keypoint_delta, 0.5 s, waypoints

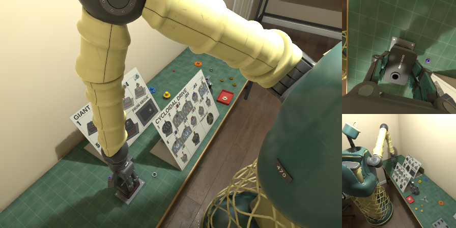R -186 790 350, 0 100 0, -84 0 54, 54. Base. Camera 880, 0 74 67, 100 1 0

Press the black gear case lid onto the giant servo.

R500507500489500506509500495 B500500500
